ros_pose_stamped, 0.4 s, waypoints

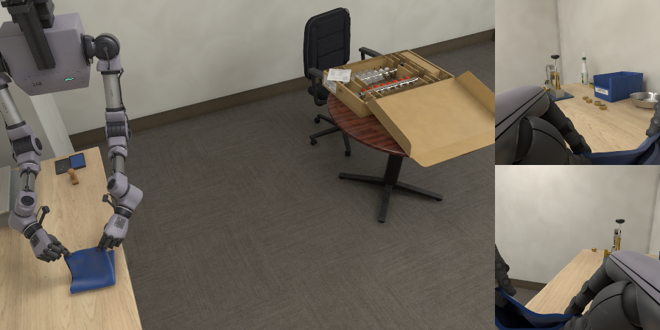R 601 -48 121, 22 64 -74, 94 8 34, 0, tips 14 39 125, 21 53 126, 5 44 66, -12 41 58, -27 38 54. L 608 69 123, 24 -62 -75, -93 6 -35, 0, tips 14 -37 125, 21 -49 125, 5 -45 62, -12 -43 56, -28 -40 50. Base. Camera 1688 397 1322, -74 17 -65, 25 97 -4
right_pose: {position: {x: 0.6006, y: -0.0478, z: 0.1213}, orientation: {x: -0.589, y: -0.722, z: -0.340, w: 0.128}}
right_gripper: {position: 0.0000}
right_thumb: {thumb_x: 0.0135, thumb_y: 0.0394, thumb_z: 0.1252}
right_index: {index_x: 0.0209, index_y: 0.0532, index_z: 0.1265}
right_middle: {middle_x: 0.0050, middle_y: 0.0437, middle_z: 0.0660}
right_ring: {ring_x: -0.0115, ring_y: 0.0409, ring_z: 0.0580}
right_little: {little_x: -0.0272, little_y: 0.0380, little_z: 0.0535}
left_pose: {position: {x: 0.6083, y: 0.0688, z: 0.1231}, orientation: {x: 0.598, y: -0.718, z: 0.338, w: 0.113}}
left_gripper: {position: 0.0000}
left_thumb: {thumb_x: 0.0137, thumb_y: -0.0366, thumb_z: 0.1255}
left_index: {index_x: 0.0206, index_y: -0.0491, index_z: 0.1251}
left_middle: {middle_x: 0.0050, middle_y: -0.0449, middle_z: 0.0625}
left_ring: {ring_x: -0.0118, ring_y: -0.0432, ring_z: 0.0558}
left_little: {little_x: -0.0277, little_y: -0.0401, little_z: 0.0505}
base: {forward: 0.0000, left: 0.0000, turn_left: 0.000}

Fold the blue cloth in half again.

right_pose: {position: {x: 0.6602, y: -0.0450, z: 0.1559}, orientation: {x: -0.565, y: -0.727, z: -0.381, w: 0.086}}
right_thumb: {thumb_x: 0.0162, thumb_y: 0.0545, thumb_z: 0.1203}
right_index: {index_x: 0.0191, index_y: 0.0367, index_z: 0.1198}
right_middle: {middle_x: 0.0050, middle_y: 0.0442, middle_z: 0.0631}
right_ring: {ring_x: -0.0116, ring_y: 0.0425, ring_z: 0.0558}
right_little: {little_x: -0.0273, little_y: 0.0393, little_z: 0.0512}
left_pose: {position: {x: 0.6608, y: 0.0702, z: 0.1505}, orientation: {x: 0.575, y: -0.724, z: 0.374, w: 0.067}}
left_thumb: {thumb_x: 0.0167, thumb_y: -0.0547, thumb_z: 0.1195}
left_index: {index_x: 0.0196, index_y: -0.0361, index_z: 0.1195}
left_middle: {middle_x: 0.0050, middle_y: -0.0447, middle_z: 0.0631}
left_ring: {ring_x: -0.0117, ring_y: -0.0432, ring_z: 0.0558}
left_little: {little_x: -0.0273, little_y: -0.0393, little_z: 0.0512}
